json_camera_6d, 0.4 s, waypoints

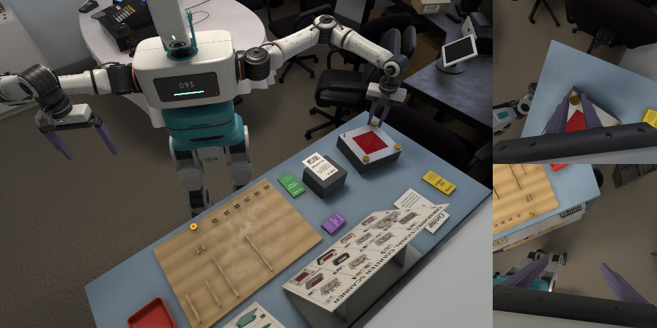R -475 -36 875, 7 63 78, -99 10 0, 128. L 525 -171 1164, 7 62 78, 90 29 -32, 29. Base. Camera 930, -7 -62 -78
{"right": {"position": [-0.475, -0.036, 0.875], "rotation": [0.079, 0.773, -0.629, -0.994, 0.105, 0.004], "gripper": 0.128}, "left": {"position": [0.525, -0.171, 1.164], "rotation": [0.425, -0.726, 0.540, 0.902, 0.293, -0.317], "gripper": 0.029}, "base": [0.000, 0.000, 0.000]}

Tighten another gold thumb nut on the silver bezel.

{"right": {"position": [-0.474, -0.035, 0.874], "rotation": [0.087, 0.774, -0.627, -0.993, 0.114, 0.003], "gripper": 0.128}, "left": {"position": [0.524, -0.171, 1.163], "rotation": [-0.482, -0.662, 0.574, 0.873, -0.416, 0.254], "gripper": 0.029}, "base": [0.000, 0.000, 0.000]}
